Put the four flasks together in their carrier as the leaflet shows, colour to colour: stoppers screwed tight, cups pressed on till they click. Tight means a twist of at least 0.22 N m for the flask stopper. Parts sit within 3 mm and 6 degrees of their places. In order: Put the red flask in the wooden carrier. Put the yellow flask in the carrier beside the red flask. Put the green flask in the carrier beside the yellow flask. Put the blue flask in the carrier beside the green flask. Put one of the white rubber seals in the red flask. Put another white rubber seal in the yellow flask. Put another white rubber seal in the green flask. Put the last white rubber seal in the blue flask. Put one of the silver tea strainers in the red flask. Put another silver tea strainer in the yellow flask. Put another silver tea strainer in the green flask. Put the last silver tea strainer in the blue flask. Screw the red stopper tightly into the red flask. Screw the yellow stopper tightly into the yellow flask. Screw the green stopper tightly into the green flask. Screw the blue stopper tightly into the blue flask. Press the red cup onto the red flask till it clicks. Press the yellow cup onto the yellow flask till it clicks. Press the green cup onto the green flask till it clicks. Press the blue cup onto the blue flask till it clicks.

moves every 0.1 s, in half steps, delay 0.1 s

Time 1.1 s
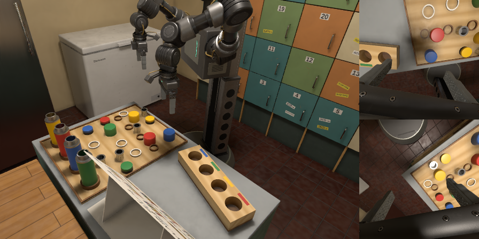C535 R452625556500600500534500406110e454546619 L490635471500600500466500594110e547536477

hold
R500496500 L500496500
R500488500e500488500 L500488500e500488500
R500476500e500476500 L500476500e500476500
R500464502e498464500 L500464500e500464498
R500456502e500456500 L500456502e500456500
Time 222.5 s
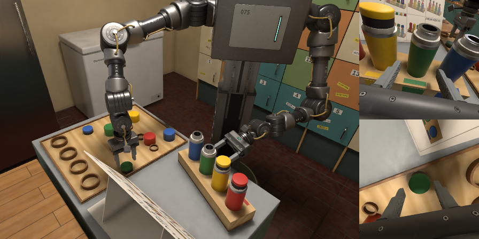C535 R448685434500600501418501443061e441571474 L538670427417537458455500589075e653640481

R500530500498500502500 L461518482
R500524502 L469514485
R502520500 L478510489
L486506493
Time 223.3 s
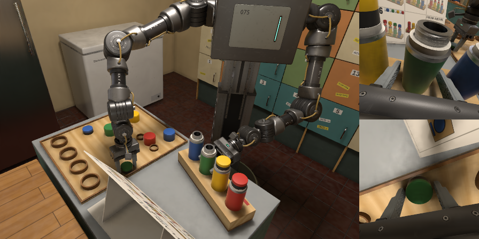C535 R448692434500600500418500443061e443575473 L529674423417537458455500589075e644640479

R500500500500500500460 L502500500500500500460
R500500500500500500460 L500500500500500500460
R500496500500500500490 L500500500500500500490
R500478500500500500490 L500500500500500500490
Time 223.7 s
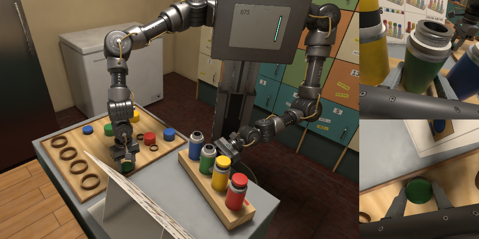C535 R448692434500600500418500443050e443575473 L529674423417537458455500589059e644640479

R500458500500500500490 L500500500500500500490
R500442500
R500440500
R500456500
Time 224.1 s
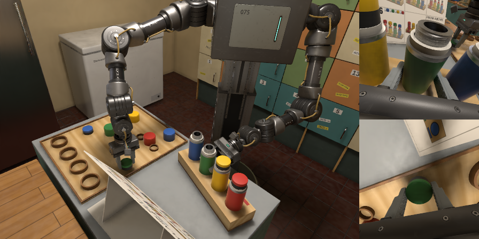C535 R448686434500600500418499443050e441570475 L529674423417537458455500589059e644640479

hold
hold
hold
hold
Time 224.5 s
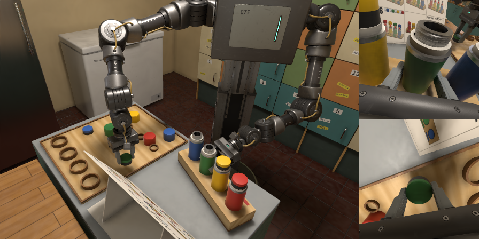C535 R448680434500600500418500443050e439567476 L529674423417537458455500589059e644640479

hold
hold
R518492499500492500500
R538482496500482500500e500496500
R564468491500470500500
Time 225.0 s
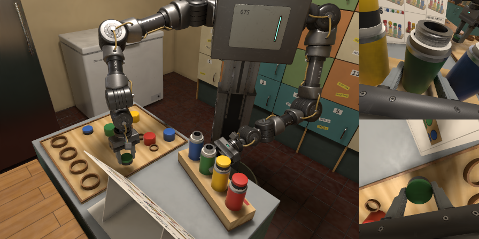C535 R451679434500600500421500439050e439566476 L529674423417537458455500589059e644640479

R580460491500458500500
R596452488500446500500
R604448488502436500500
R606446487502430500500
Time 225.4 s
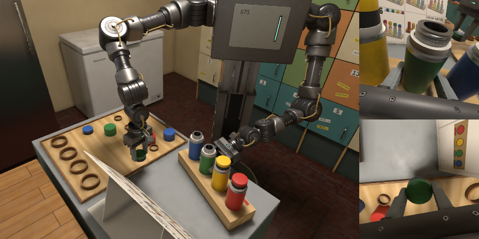C535 R469670431500600500446499416050e442562471 L529674423417537458455500589059e644639479

R606446487502428500500
R604442490500424498500
R602440490500424498500e548454446
R600436490500424500500e552450446
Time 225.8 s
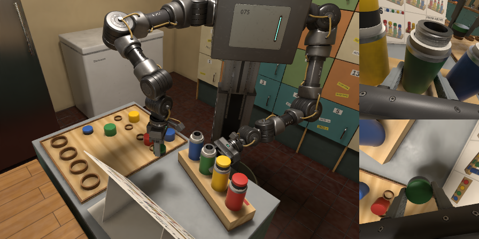C535 R489659429500600499493499400050e450555461 L529674423417537458455500589059e644640479

R600432490502424500500
R602434490502426500500
R604442488502428500500
R606458487500432500500
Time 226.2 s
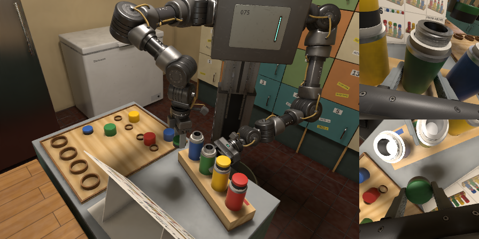C535 R508647427500600500542500409050e462546451 L529674423417537458455500589059e644640479

R608474487500440500500
R598494488500450500500
R584508488500462500500
R558518492500476498500
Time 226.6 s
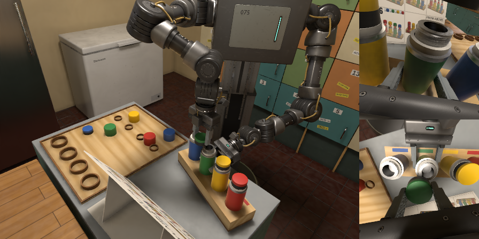C535 R527644425499600500571500430050e478544442 L529674423417537458455500589059e644640479

R534518495e535506484
R514512497e516504493 Le502498498
R504506500500500500500
hold
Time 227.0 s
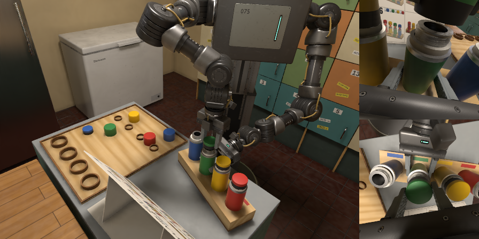C535 R532647424500600500574500433050e482546440 L529674423417537458455500589059e644640478

hold
hold
R500506500
R500514500
R500518500
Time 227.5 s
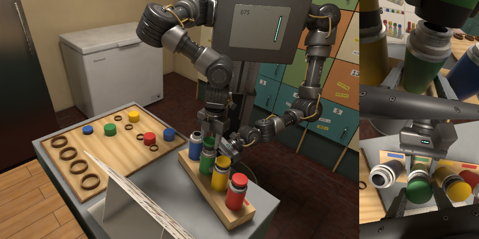C535 R532648424500600500574500433050e483546440 L529674423417537458455500589059e644640478

R500518500
hold
R500504500500506500500
R500502500500544500500
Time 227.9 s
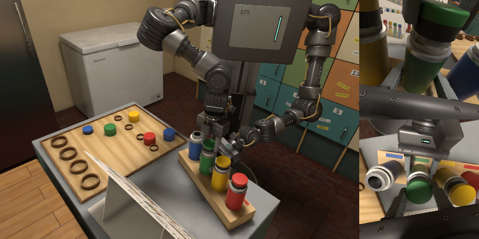C535 R532650424500600500574500433050e483548440 L529674423417537458455500589059e644640478

R500502500500588500500
R500502500500616500500
R500502500500624500500
R500502500500624500500
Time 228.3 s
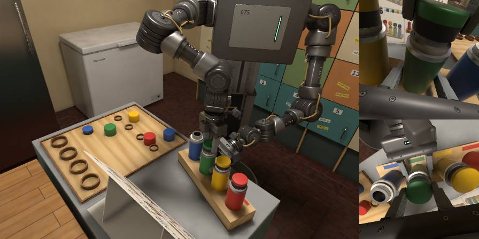C535 R532650424500600500536500407050e481551440 L529674423417537458455500589059e644640478

R500502500500624500500e494520502
R500502500500624500500
R500502500500626500500
R500502500500624500500
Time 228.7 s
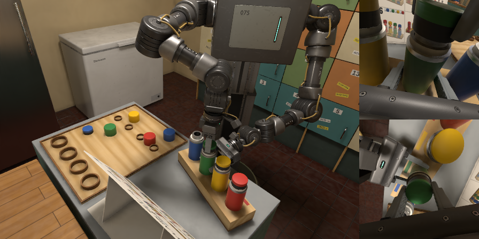C535 R532651424500600500446500416050e480556441 L529674423417537458455500589059e644640478

R500502500500624500500e500498500
R500502500500624500500
R500502500500624500500e500502500
R500502500500624500500e500502500
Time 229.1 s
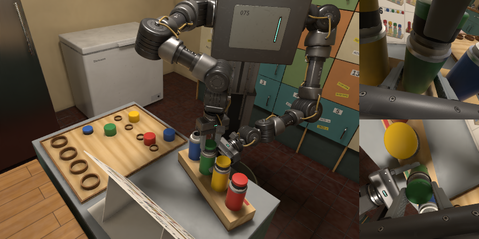C535 R532651424500600500402500482050e479557441 L529674423417537458455500589059e644640478

R500500500500624500500e500492500
R500500500500624500500
R500502500500622500500e500498500
R500502500500622500500e500494500
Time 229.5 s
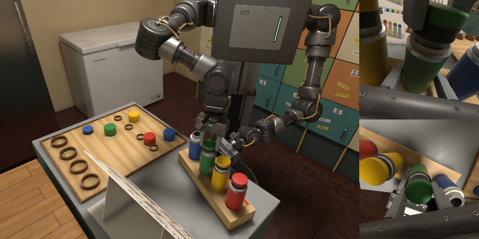C535 R531651424500600500420500561050e479557441 L529674423417537458455500589059e644640478

R500500500500624500500
R500500500500624500500e496506502
R500500500500624500500e500498500
R500500500500624500500
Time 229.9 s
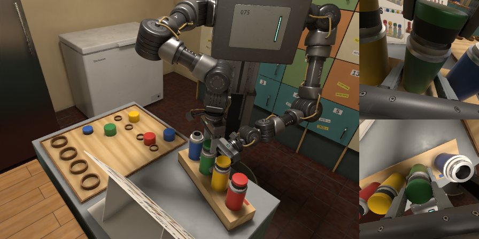C535 R531651424500600500491500600050e479556441 L529674423417537458455500589059e644640478

R500500500500624500500e496506502
R500500500500624500500e500498500
R500500500500622500500e504494498
R500500500500622500500
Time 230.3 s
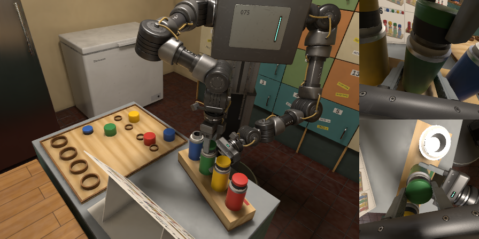C535 R531651424500600500567500574050e480556441 L529674423417537458455500589059e644639478

R500500500500616500500
R500500500500578500500
hold
hold
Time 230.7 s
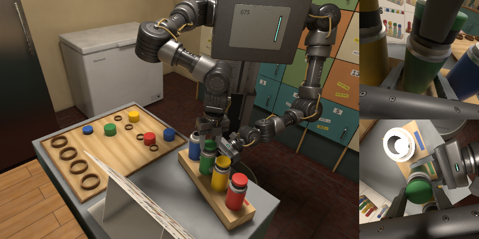C535 R531651424500600500598500519050e479559441 L529674423417537458455500589059e644639478

hold
R500500500500502500515
R500500500500502500511
hold
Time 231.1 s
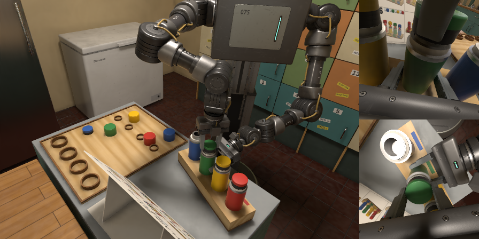C535 R531651424500600500598500518050e479559441 L529674423417537458455500589059e644639478

hold
hold
hold
R500500500500492500500
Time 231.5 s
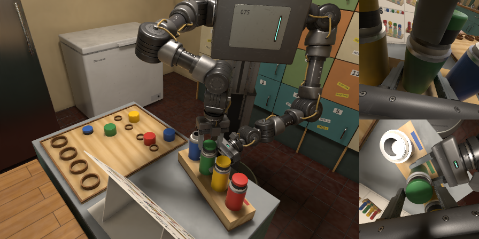C535 R531651424500600500598500518061e479559441 L529674423417537458455500589059e644639478

R500500500500454500500e502486498
R500500500500412500500
R502500500500386500500
R502498500500380500500
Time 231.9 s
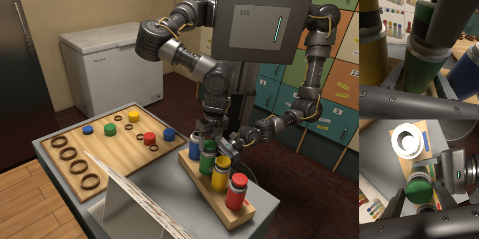C535 R531651424500600500579500561061e480557441 L529674423417537458455500589059e644640478

R500500500500378500500e506476496 Le500498500
R500498500500378500500
R500498500500380500500
R500500500500378500500
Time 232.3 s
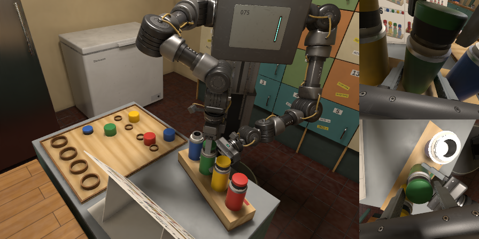C535 R532651424500600500510500599061e481553440 L529674423417537458455500589059e644640478

R500500500500380498500e510478498
R500500500500380500500
R500498500500380500500
R500498500500380500500
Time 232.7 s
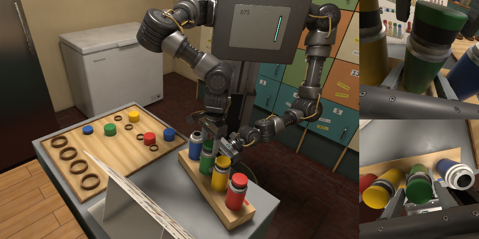C535 R532651424500600500435500576061e483548439 L529674423417537458455500589059e644640478

R500500500500378500500e508478498
R500500500500378500500
R500500500500380500500
R500498500500380500500e498496500
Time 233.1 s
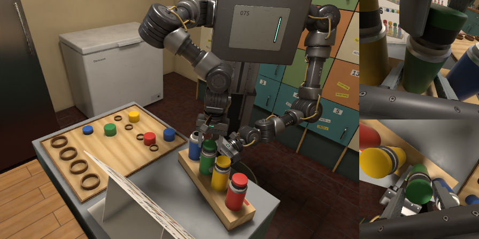C535 R532651424500600500400500505061e485545439 L529674423417537458455500589059e644640478

R500500500500380498500
R500500500500378498500
R500500500500378500500e500500500
R500498500500380500500
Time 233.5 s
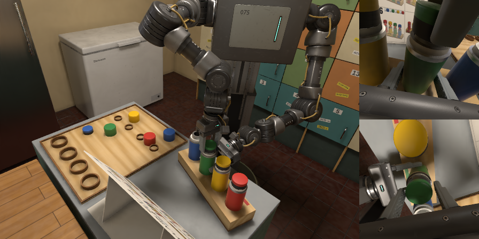C535 R531651424500600500421500438061e485544439 L529674423417537458455500589059e644640478

R500500500500380500500e500504500
R500498500500386500500e498500500
R500500502500424500500
hold
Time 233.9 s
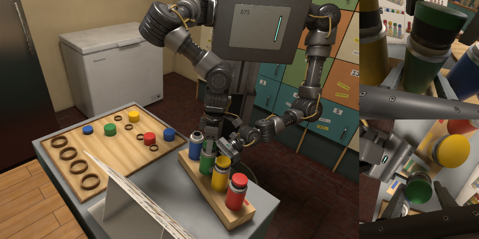C535 R532651424500600500491500400061e485545439 L529674423417537458455500589059e644640478

hold
R500500500500500500460
R500500500500500500460
R500500500500500500460
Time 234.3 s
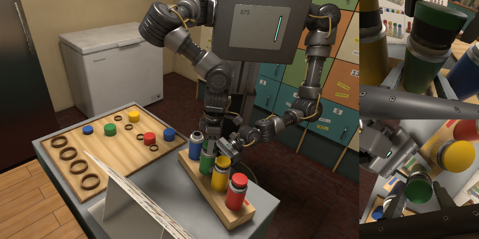C535 R531651424500600500494500400051e485545439 L529674423417537458455500589059e644640478

R500500500500500500490
R500500500500508500490
R500500500500546500490
R500500500500590500500
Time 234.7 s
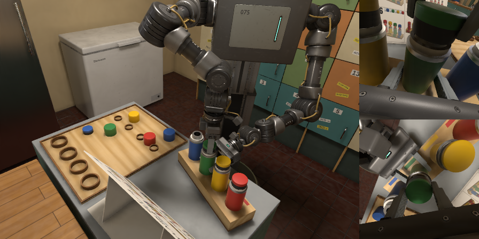C535 R531651424500600500484500401050e485545439 L529674423417537458455500589059e644640478

R500500500500616500500
R500500500500622500500e490518502 Le500500502
R500500500500622500500
R500500500500624500500
